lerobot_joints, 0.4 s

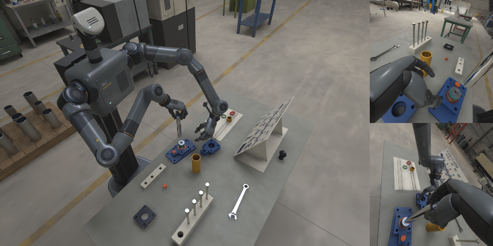R joints 47 31 -60 130 31 -89 53, 431 76 1075, -1 -1 -100, 80 60 -2, 15, tips 17 31 123, 25 63 124, 6 64 124, -14 42 57. L joints 82 41 -138 63 19 61 104, 527 115 920, -64 -29 -71, -49 86 10, 32, tips 17 -13 124, 26 -79 125, 6 -44 75, -13 -40 66. Torso joints 757. Base. Camera 863 -628 1839, -35 62 -70, 90 44 -6
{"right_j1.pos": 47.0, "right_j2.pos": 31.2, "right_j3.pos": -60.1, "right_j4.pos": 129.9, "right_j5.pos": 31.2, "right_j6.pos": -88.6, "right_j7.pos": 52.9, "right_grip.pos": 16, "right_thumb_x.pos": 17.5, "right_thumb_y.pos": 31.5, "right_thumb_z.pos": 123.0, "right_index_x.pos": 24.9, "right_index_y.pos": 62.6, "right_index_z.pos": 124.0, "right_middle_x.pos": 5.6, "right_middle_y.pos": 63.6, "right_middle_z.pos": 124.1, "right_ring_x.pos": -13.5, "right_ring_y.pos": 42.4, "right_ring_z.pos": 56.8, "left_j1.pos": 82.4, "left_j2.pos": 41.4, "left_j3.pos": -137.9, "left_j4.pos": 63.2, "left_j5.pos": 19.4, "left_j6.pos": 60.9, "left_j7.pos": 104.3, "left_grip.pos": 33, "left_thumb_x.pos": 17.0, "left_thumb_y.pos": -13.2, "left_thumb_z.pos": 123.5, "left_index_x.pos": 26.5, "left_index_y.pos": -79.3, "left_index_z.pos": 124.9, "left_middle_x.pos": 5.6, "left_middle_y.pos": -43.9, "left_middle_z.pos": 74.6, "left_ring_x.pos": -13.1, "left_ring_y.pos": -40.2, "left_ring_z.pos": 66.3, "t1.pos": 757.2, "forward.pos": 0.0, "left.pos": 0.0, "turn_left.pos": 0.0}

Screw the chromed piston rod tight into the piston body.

{"right_j1.pos": 45.5, "right_j2.pos": 31.4, "right_j3.pos": -61.9, "right_j4.pos": 128.0, "right_j5.pos": 28.9, "right_j6.pos": -85.7, "right_j7.pos": 52.3, "right_grip.pos": 0, "right_thumb_x.pos": 20.8, "right_thumb_y.pos": 60.5, "right_thumb_z.pos": 111.0, "right_index_x.pos": 24.0, "right_index_y.pos": 48.4, "right_index_z.pos": 118.9, "right_middle_x.pos": 5.6, "right_middle_y.pos": 48.0, "right_middle_z.pos": 117.0, "right_ring_x.pos": -13.3, "right_ring_y.pos": 42.0, "right_ring_z.pos": 57.0, "left_j1.pos": 82.5, "left_j2.pos": 41.5, "left_j3.pos": -137.9, "left_j4.pos": 63.4, "left_j5.pos": 19.3, "left_j6.pos": 60.8, "left_j7.pos": 104.3, "left_grip.pos": 34, "left_thumb_x.pos": 17.0, "left_thumb_y.pos": -13.2, "left_thumb_z.pos": 123.5, "left_index_x.pos": 26.3, "left_index_y.pos": -78.9, "left_index_z.pos": 124.9, "left_middle_x.pos": 5.6, "left_middle_y.pos": -43.9, "left_middle_z.pos": 74.7, "left_ring_x.pos": -13.2, "left_ring_y.pos": -40.2, "left_ring_z.pos": 66.4, "t1.pos": 757.5, "forward.pos": 0.0, "left.pos": 0.0, "turn_left.pos": 0.0}
